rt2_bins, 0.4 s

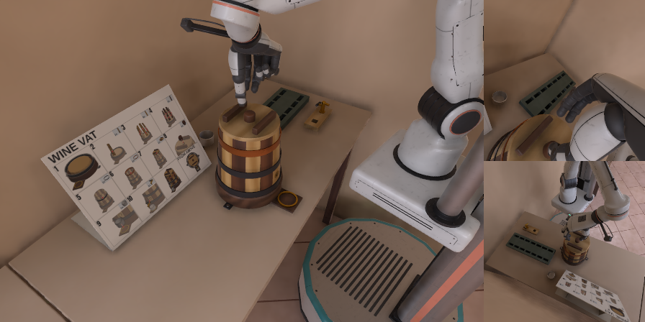R 462 337 1087, 0 1 -100, 47 -88 0, 50, tips 21 31 177, 34 102 178, 9 102 178, -14 57 94, -30 55 85. Camera -69 865 1533, 53 -51 -68, -69 -72 0

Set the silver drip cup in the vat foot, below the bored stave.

0 172 107 126 128 125 176 145 128 124 128 128 132 128 128 132 128 128 128 128 128 128 128
